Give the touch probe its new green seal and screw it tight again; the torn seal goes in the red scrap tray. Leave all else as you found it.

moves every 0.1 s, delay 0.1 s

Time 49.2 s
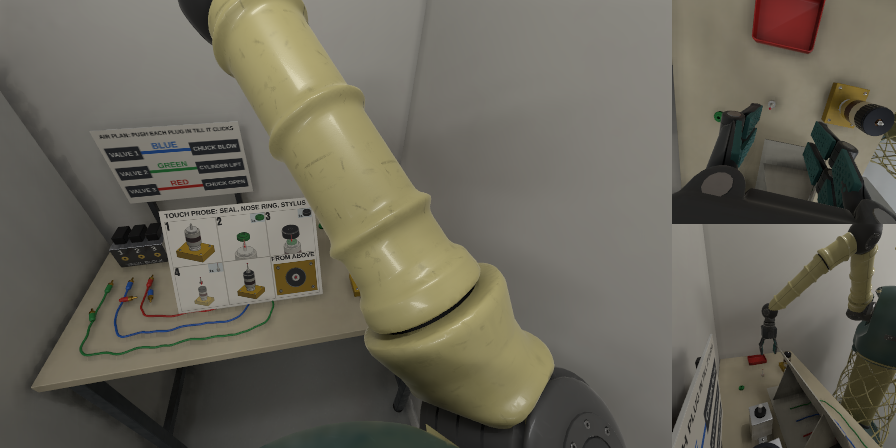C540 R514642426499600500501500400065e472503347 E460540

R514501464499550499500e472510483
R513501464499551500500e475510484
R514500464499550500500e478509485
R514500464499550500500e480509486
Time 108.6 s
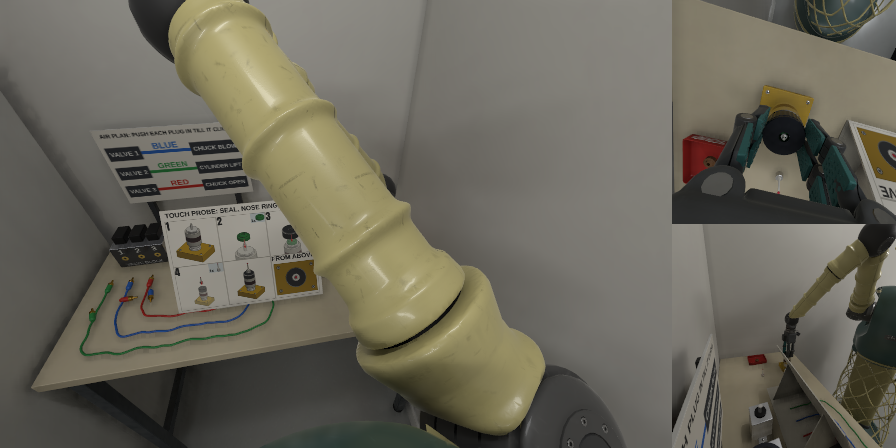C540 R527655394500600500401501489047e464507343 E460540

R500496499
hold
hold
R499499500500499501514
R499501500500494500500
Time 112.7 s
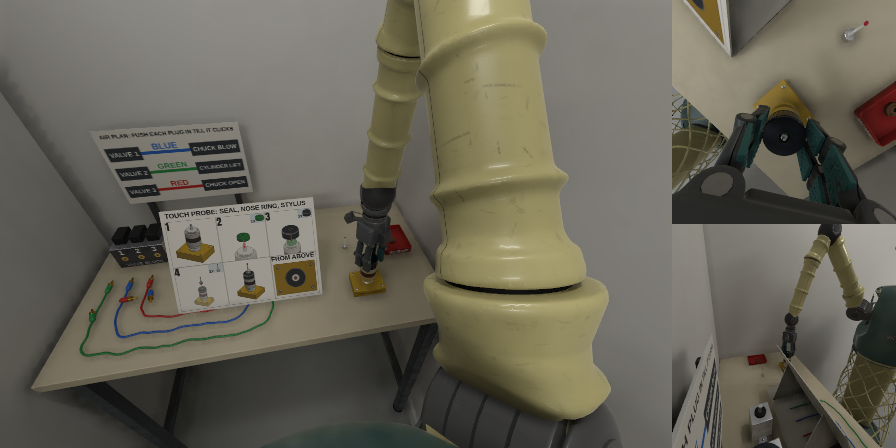C540 R526656394500600500578500563048e528484354 E460540

R500499500499555500500
R500499500500554500500
R500500500500554500500
R500500500500553500500
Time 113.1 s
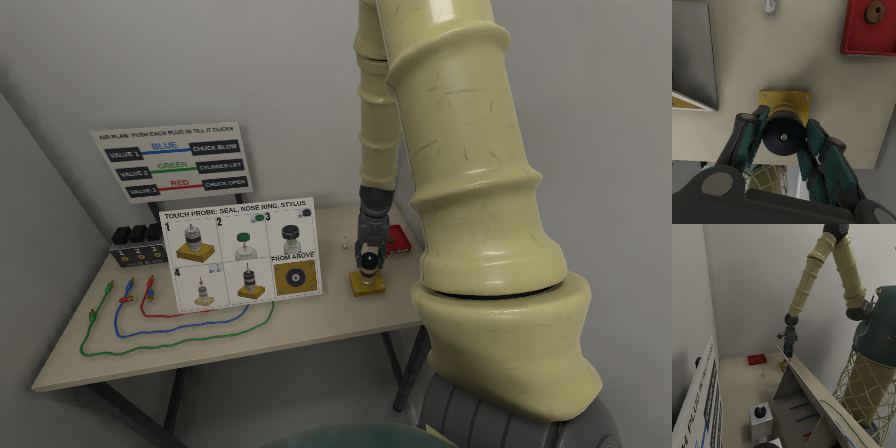C540 R527656394500600500599500485048e516485353 E460540

R500500500500553500500
R500500500500554500500
R500500500499554500500e456513493
R500500500499554500500
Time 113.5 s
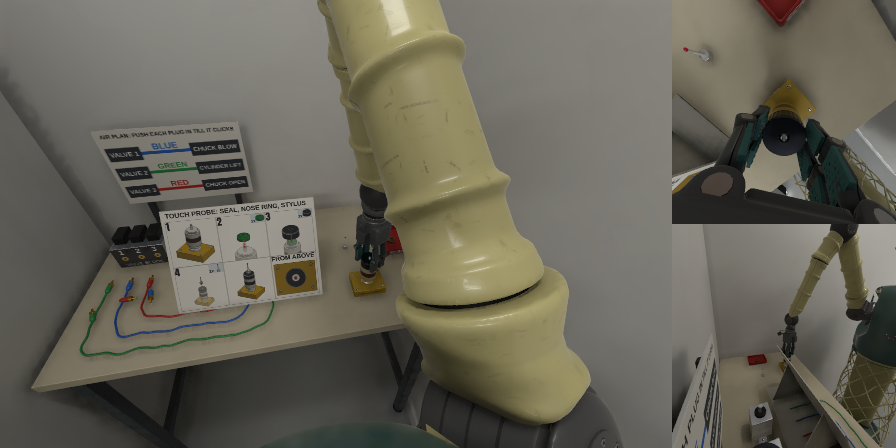C540 R526656394500600500557500418048e502488351 E460540

R500500500499554499500
R500500500499554499500
R500500499499554499500e453524491
R500500499499553500500
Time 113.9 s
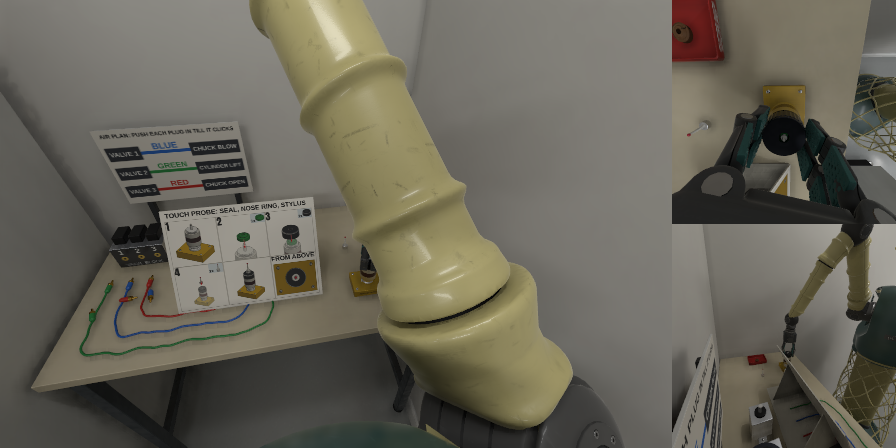C540 R526656394499600501479501402048e484495348 E460540

R500500499499554500500e461525493
R500500499498554500500
R500500499498554500500e471523495
R500500499499550501500
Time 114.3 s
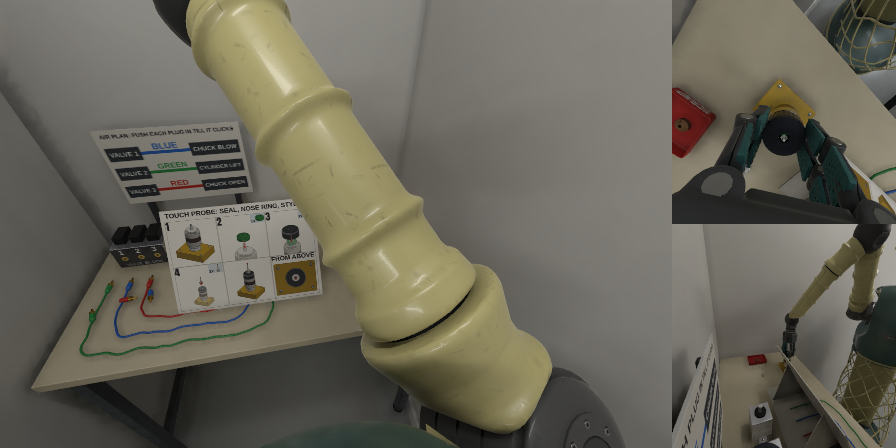C540 R526656393500600501414501449048e468505344 E460540

R499500499500531501500e488511498
R499500499500511501500
hold
hold
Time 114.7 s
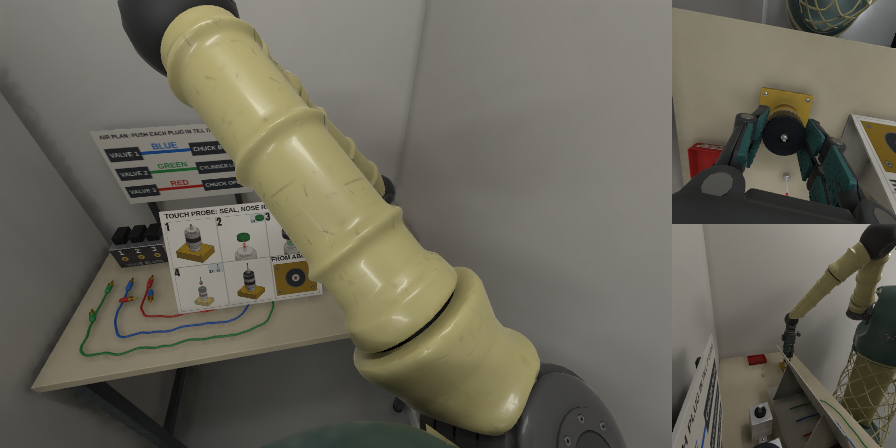C540 R526656394501600500400501495048e461510343 E460540

R499500499500498501514
R499499499500493501500
R500499499500476501500
R501499500500457500500
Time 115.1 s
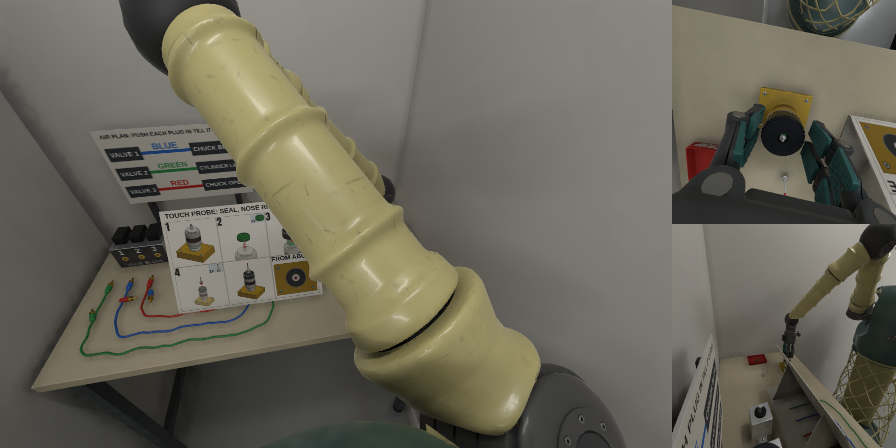C540 R526656393500600500400500490062e462510343 E460540

R501500500500448500500e524482505
R500500500500446500500
R500499499500446500500e529480506
R500499499500446500500
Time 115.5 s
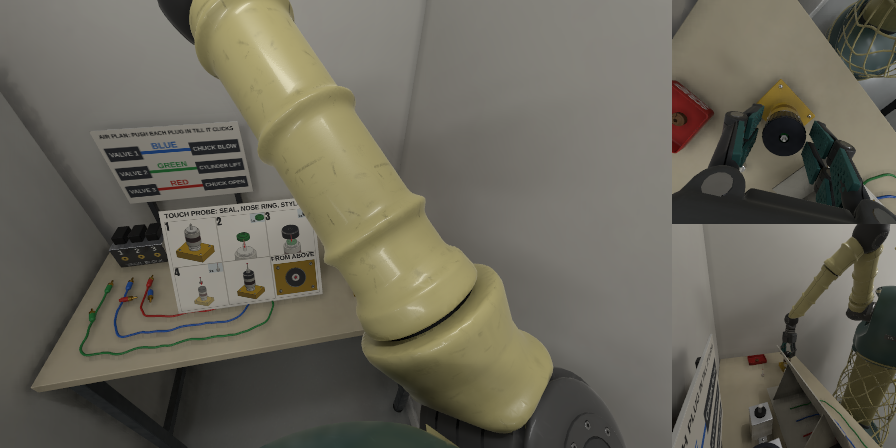C540 R526656394500600500431500427062e472502345 E460540

R500499500501446500500
R500500500500447500500e539481507
R500499500500446500500e538483507
R499499500500447500500
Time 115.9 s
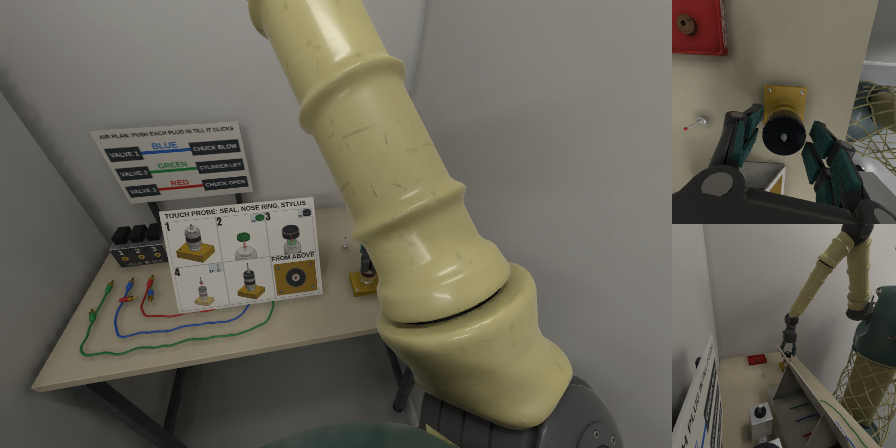C540 R526656394500600500506500400062e488493348 E460540

R499499499500447500500
R500500499500447500500
R500500500500447500500
R500499500501447500500
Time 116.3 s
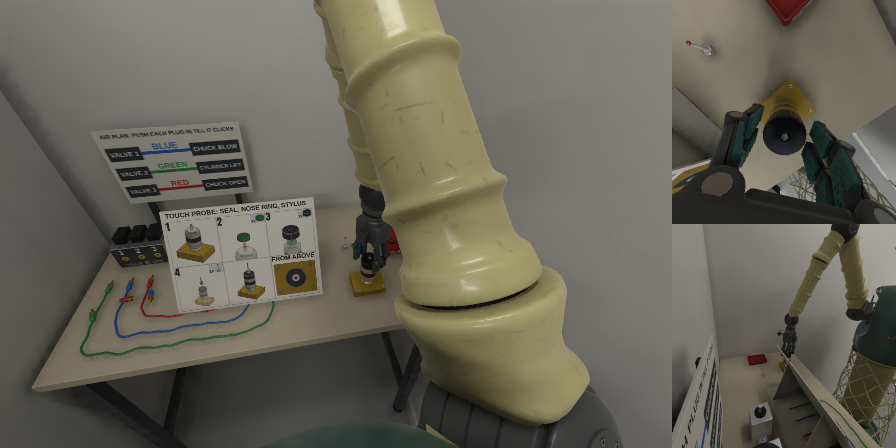C540 R526656394500600500577500436062e505487351 E460540

R500499499500447500500
R500499499500447500500
R500500500500447500500
R500500500500447500500
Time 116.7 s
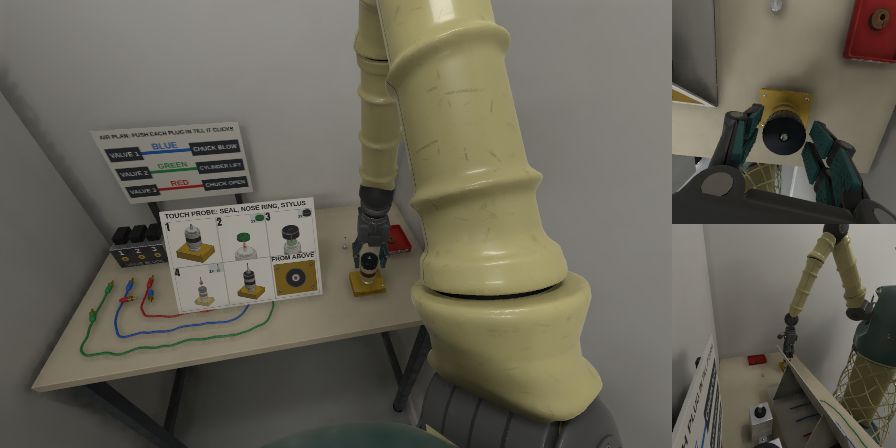C540 R526656394500600500599500512062e519485353 E460540

R500500500500447500500
R500500499500448500500e522500502
R500499499500447500500
R499499499500446500500
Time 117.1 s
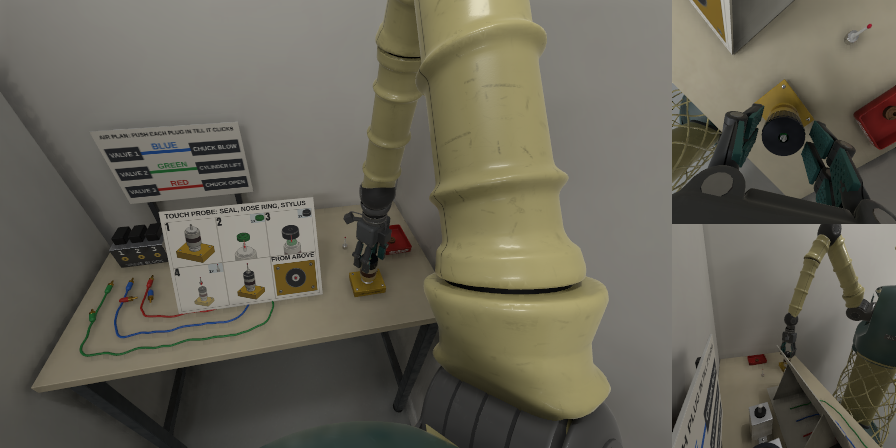C540 R527656394500600500560500580062e530484355 E460540

R499499500501447501500
R500500500501451501460
R501500500500469500460
R500500500500487500460
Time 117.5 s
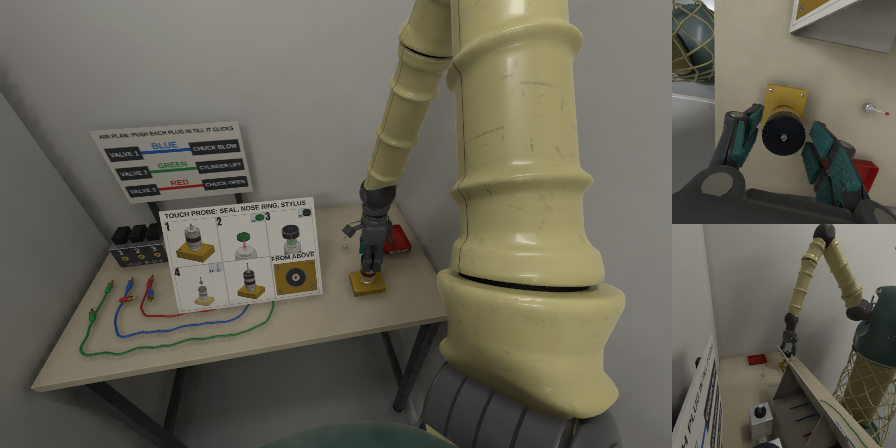C540 R526656394500600500485500599061e542484356 E460540

R499499500500497500460
R499499499500504500490
R499499499500524500490
R499499499500544500490e473497497
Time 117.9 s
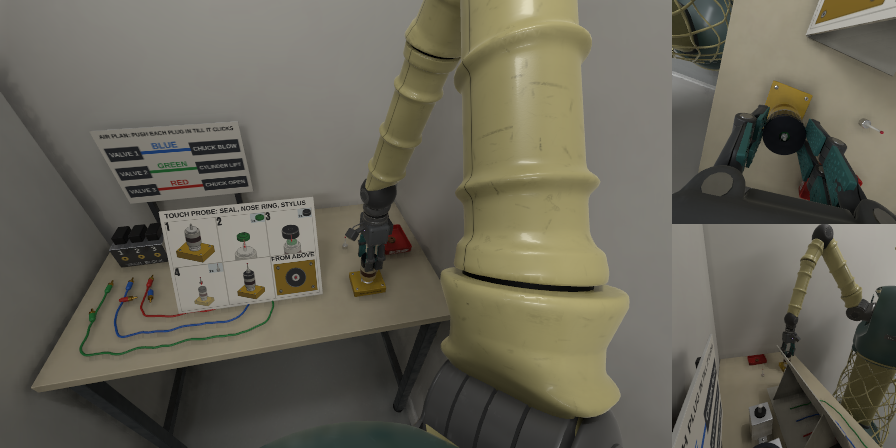C540 R527656394500600500476500597049e544485356 E460540

R498499499500553499500
R498499500499554499500
R499499500499554500500
R499499500500554500500
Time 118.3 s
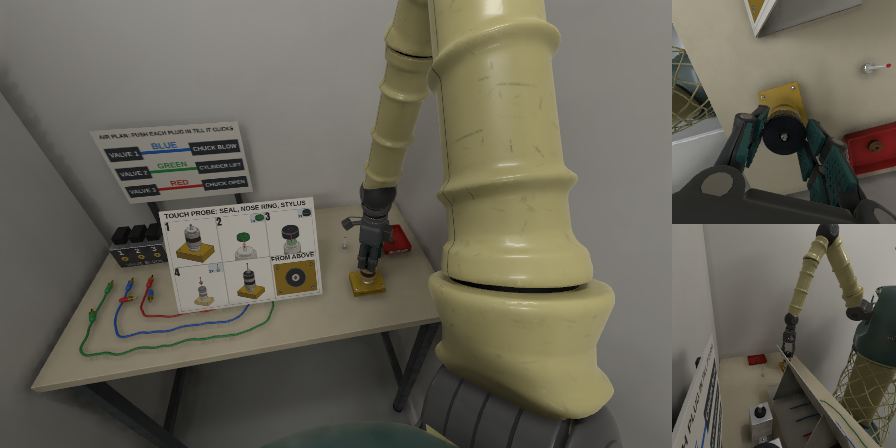C540 R527656394500600500546500589049e532484355 E460540

R499499500500554500500
R499500500499554500500
R499500501499554500500
R499500501499554500500
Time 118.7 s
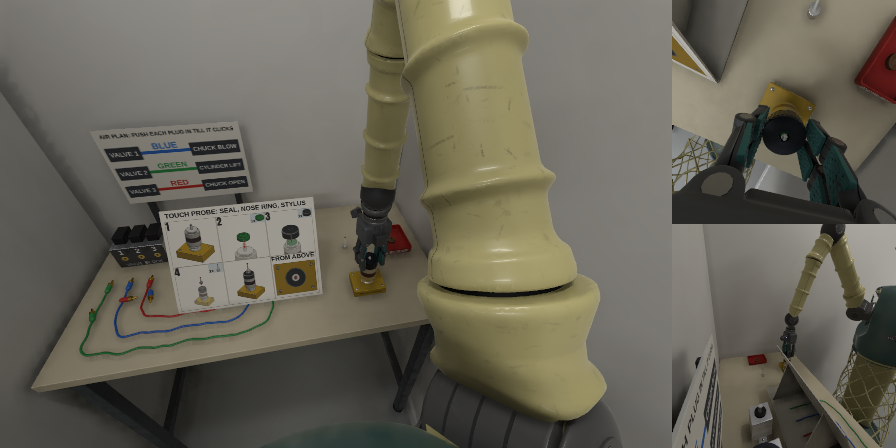C540 R527656394500600500596500527049e522484354 E460540

R499500501500554500500
R499500500500554499500e463507494
R500500500500554499500e458509494
R500500500500553499500
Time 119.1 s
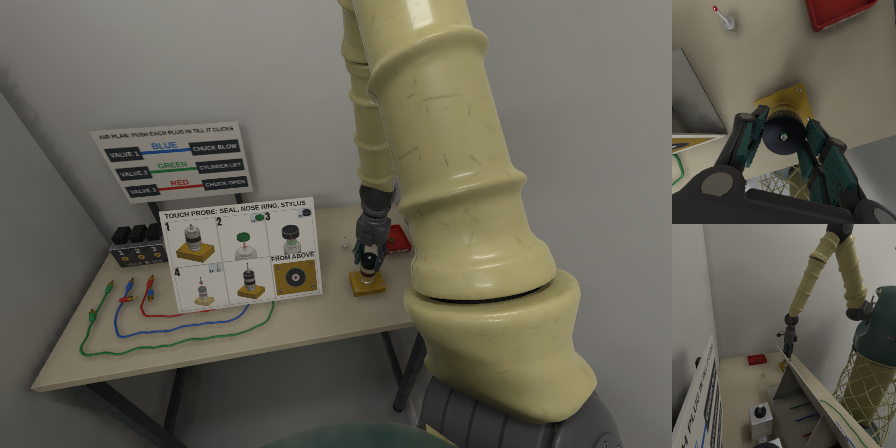C540 R526656393500600500585500447049e509486352 E460540

R500500500499554499500
R500500500499553499500e450519492
R500500500499553499500
R500500500499554499500e450524491
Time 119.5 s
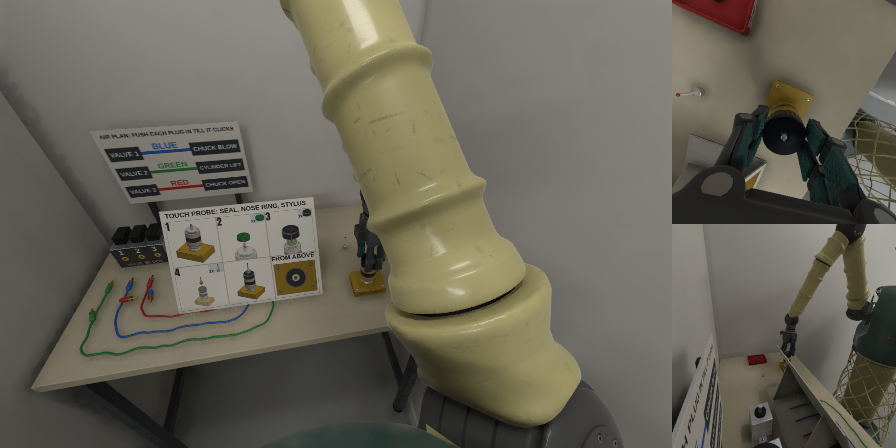C540 R526656393499600500520501402049e492491349 E460540

R500500500499554500500
R500500499499554500500e458525492
R501500499499553500500
R500500499498554500500
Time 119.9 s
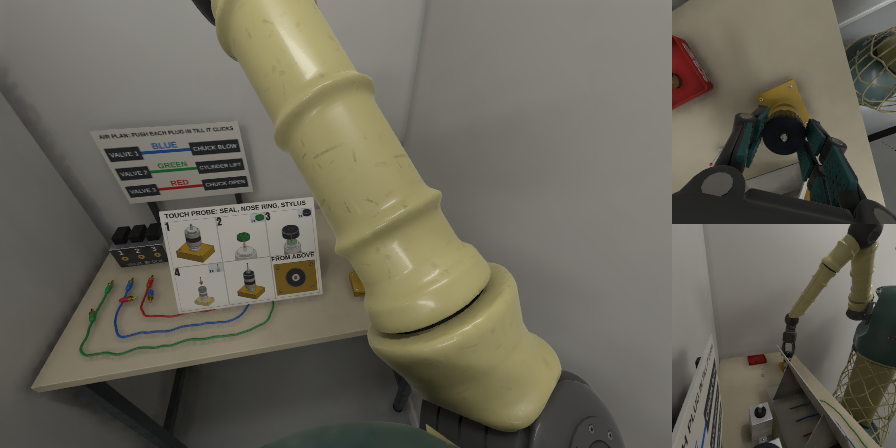C540 R526656394500600501442501419049e474500345 E460540

R500500499498554500500e472522494
R500500499499550500500
R500500499500531500500
R500500498500511500500
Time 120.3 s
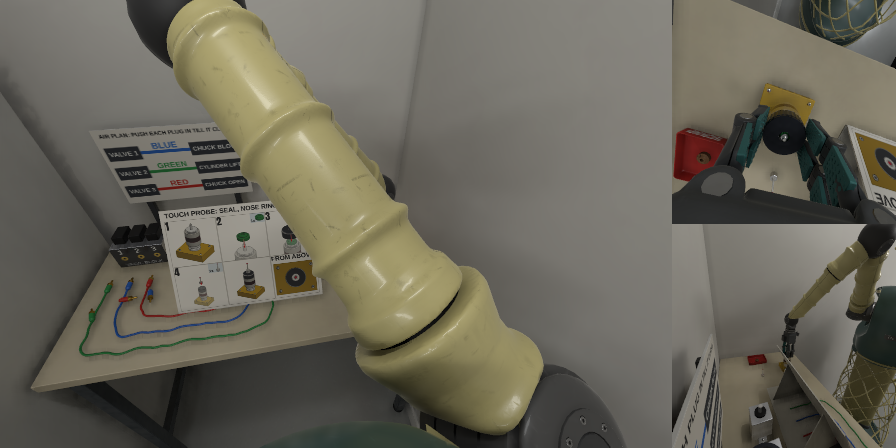C540 R526656394500600500401500485049e462509343 E460540

hold
hold
R500500500500500500500
hold
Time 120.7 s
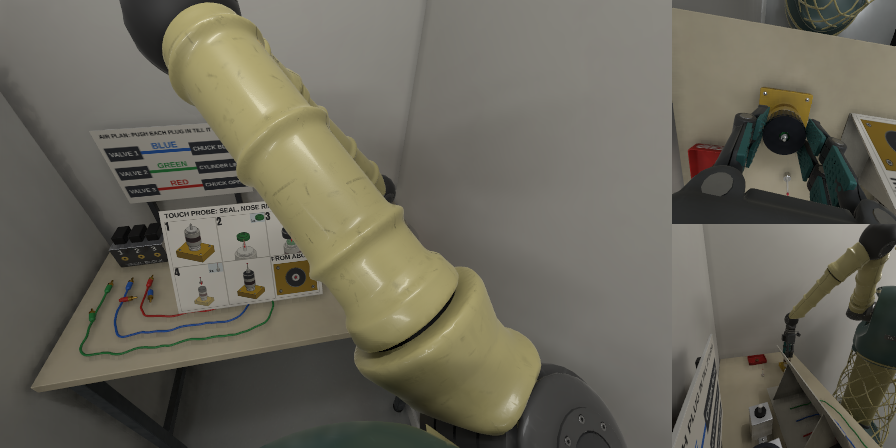C540 R526656394500600500400500495049e461510343 E460540

hold
hold
R500500500500500500500
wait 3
R500500499500498500515
R500500499500493500513
R500500499500475500500
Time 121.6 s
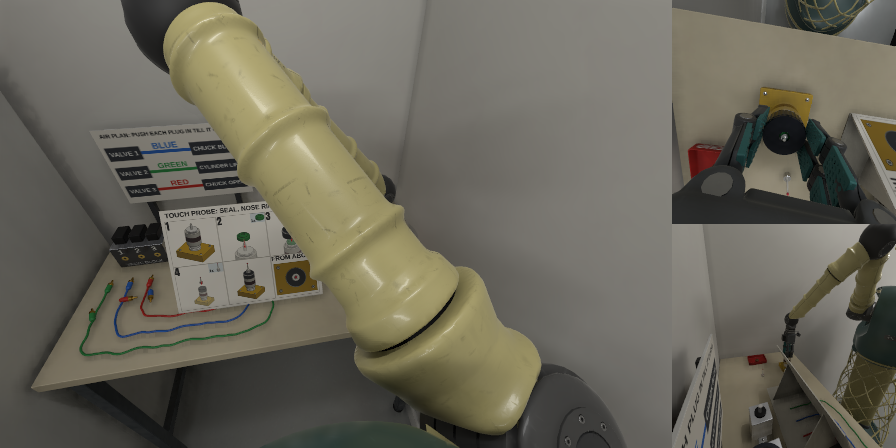C540 R526656394500600500400500494049e462509343 E460540

R500499499500457500500e517486504
R500499499500448500500
R499499499500446500500
R500499500500446500500e530480506
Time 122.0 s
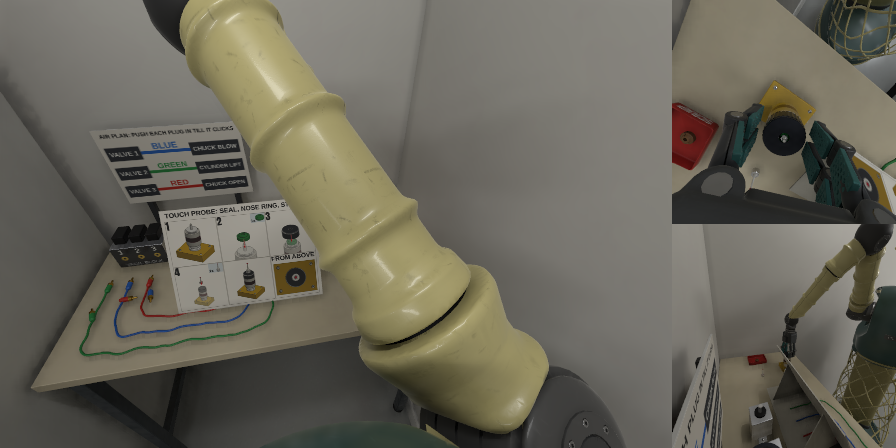C540 R526656393500600500418500443062e469504345 E460540

R500499500500447500500
R500500500500447500500
R500500499500447500500e538481507
R500499499500446500500
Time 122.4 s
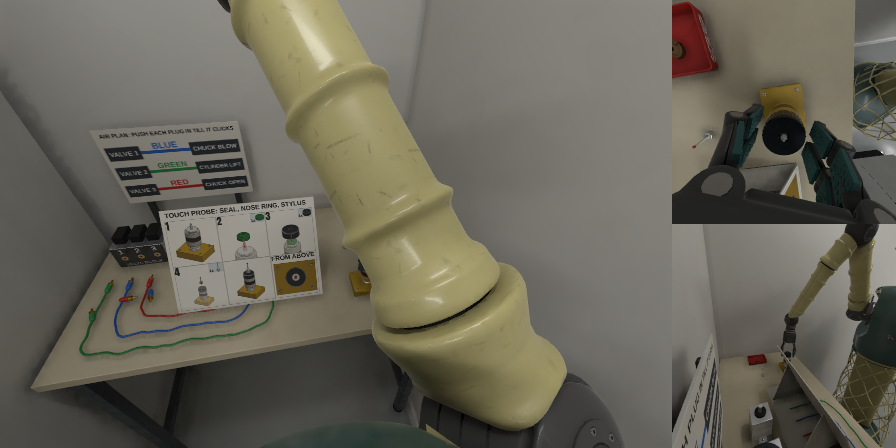C540 R527656394500600500485500401062e483495347 E460540

R500499500500447500500
R500499500501447500500
R500500500501447500500
R499500499500446500500e534492505
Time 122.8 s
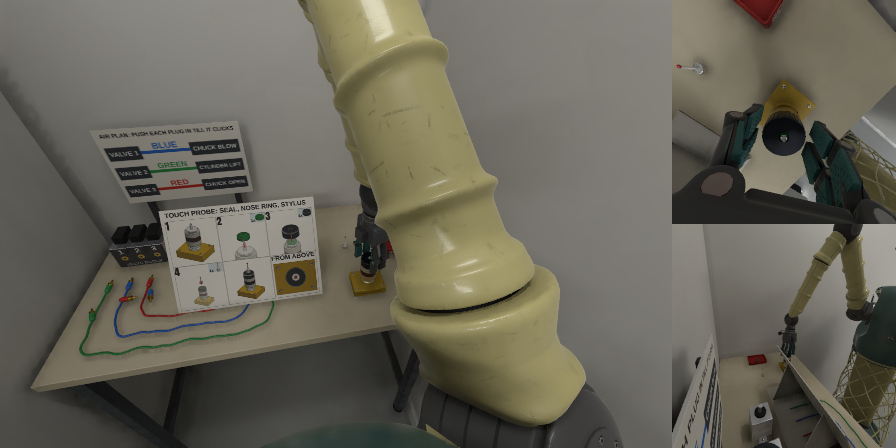C540 R527656394500600500562500421062e502488350 E460540

R499499500500446500500
R499499500500447500500
R500499499500447500500
R501500499500447500500
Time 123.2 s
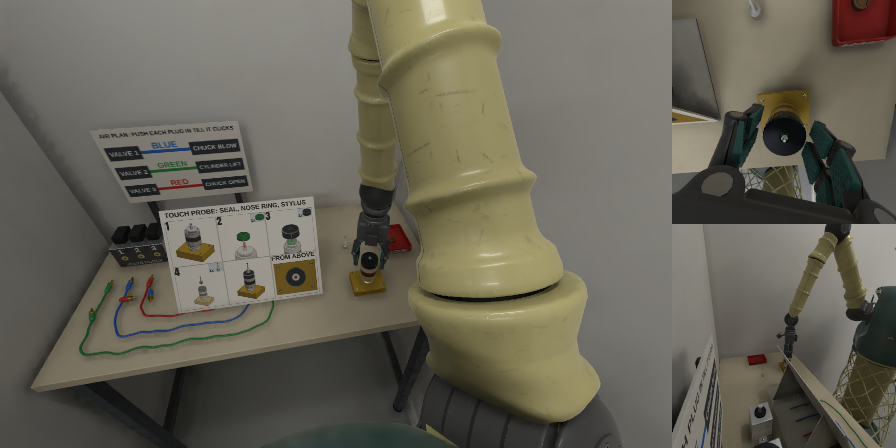C540 R527655394500600500600500491062e517485352 E460540

R500500500500448500500
R499500500500448500500
R499499500500447500500
R500499499501447500500e522499503
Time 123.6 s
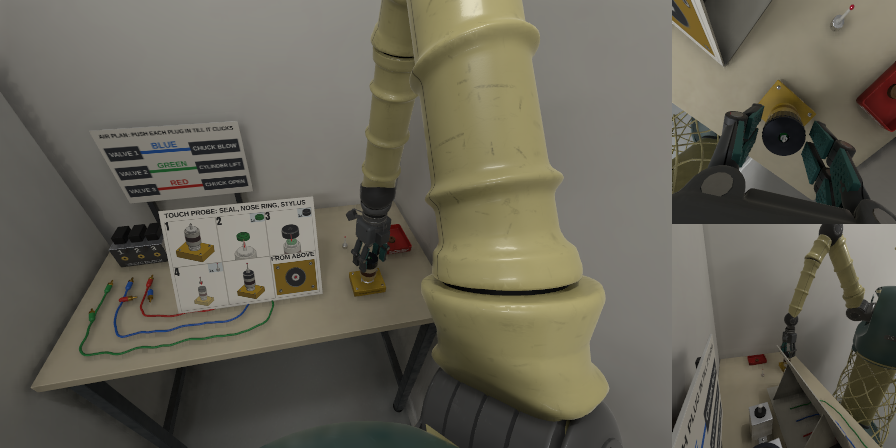C540 R526656394500600500575500566062e528484354 E460540

R501500499501447500500
R500500499500447500500
R500500500500451500460
R500500500500469500460
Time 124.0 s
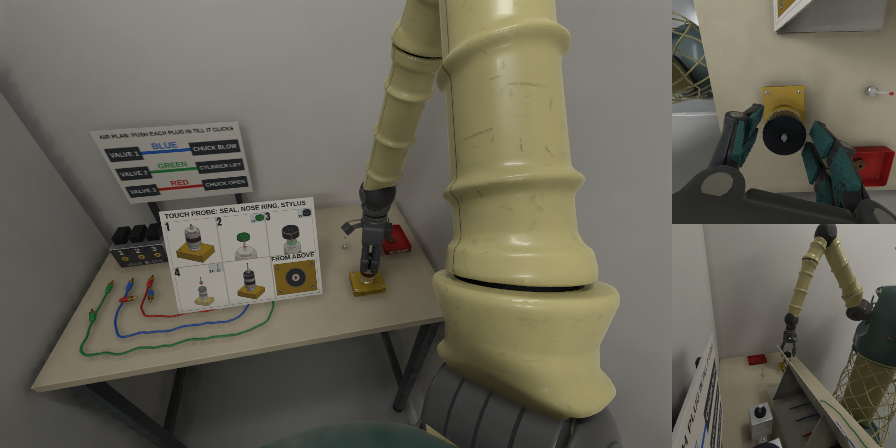C540 R527656394500600500503500600062e539484356 E460540

R499499500500487500460
R499499499500497500460
R499499499500504500490
R499499499500522500490
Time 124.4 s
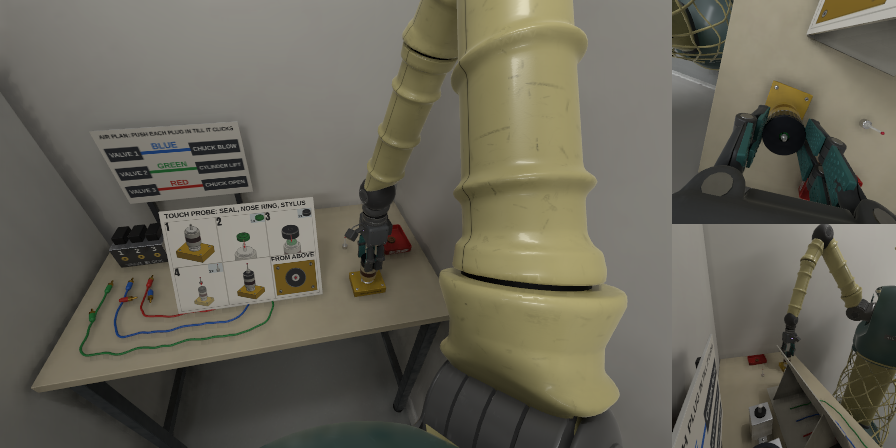C540 R527656394500600500474500596048e543485356 E460540

R499499499500540500490
R499499499500548500500
R499499499500549500500e473499496
R499499500500550500500
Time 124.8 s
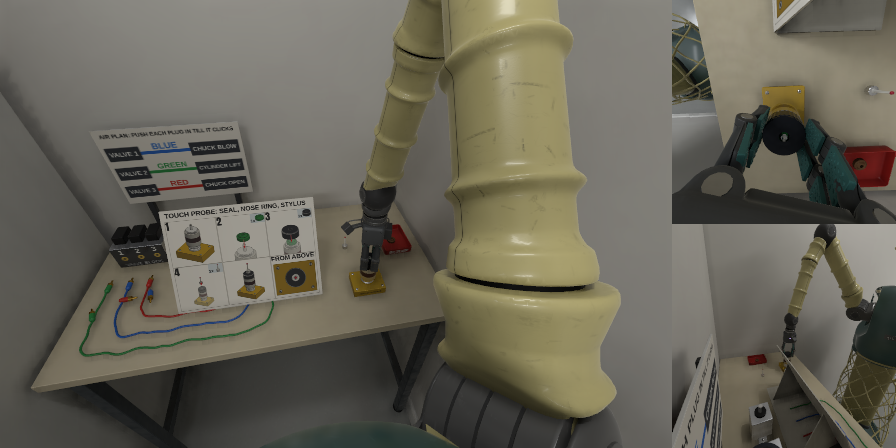C540 R527656394500600500523500597048e537484355 E460540

R499499500499550499500
R499499500499549499500
R499499500500549500500
R499499500500550500500
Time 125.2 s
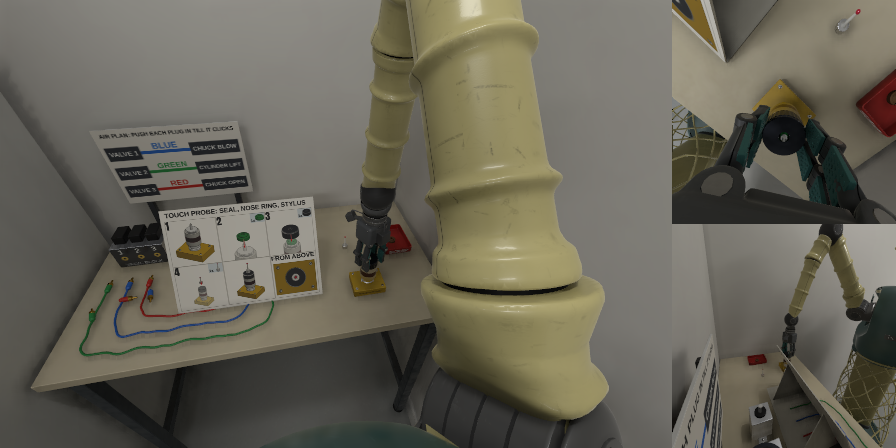C540 R527656394500600500583500556048e526484354 E460540

R500499500500549500500
R499499500500549500500
R500499500500548500500
R500499500499549500500
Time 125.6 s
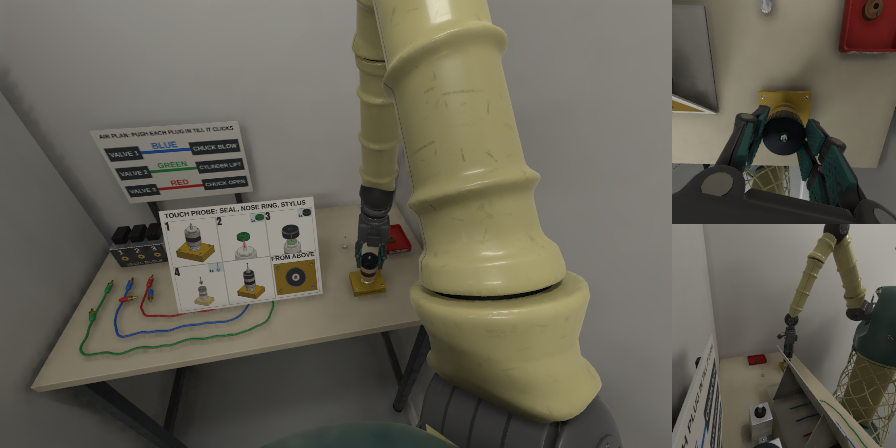C540 R527656394500600500599500483048e516485353 E460540

R500499500499550500500
R500499500500549499500e460510494
R500499500500548499500
R500499500500549499500
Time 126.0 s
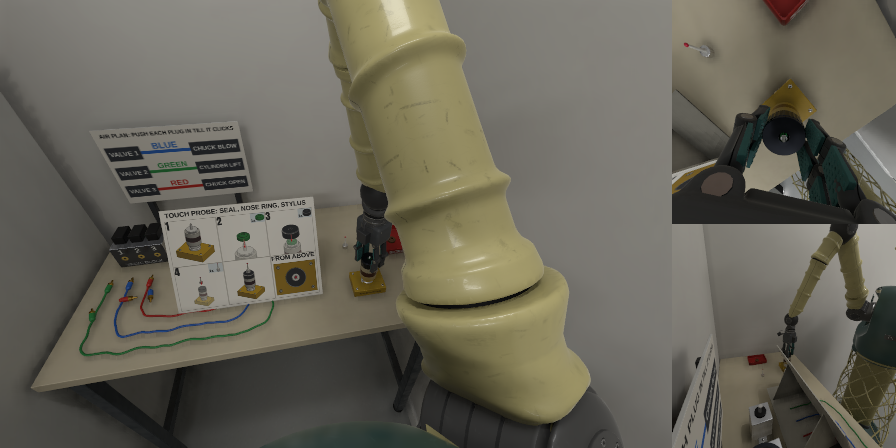C540 R526656393499600500561500421047e502488351 E460540

R500499500499549499500e452518491
R500499500499549499500
R500499500499548499500
R500499500499541499500e462520493
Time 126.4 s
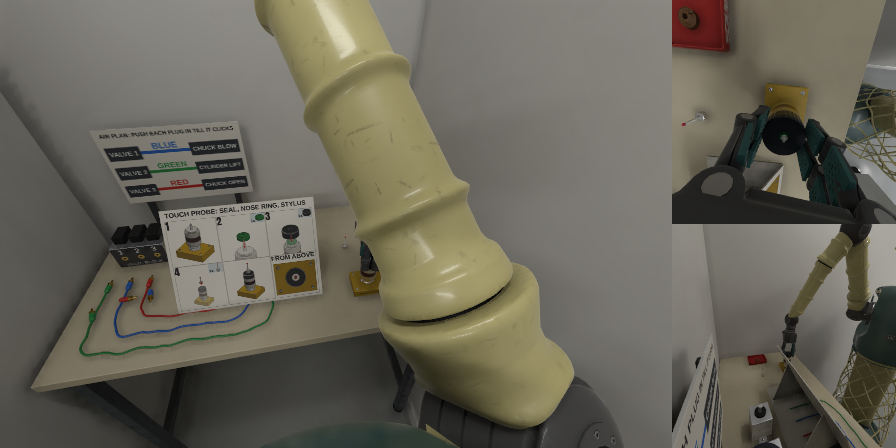C540 R526656393499600501491501400047e486494348 E460540

R500499499499533499500
R500499499499530500500
R500499499499529500500e480514496
R500499499499529500500
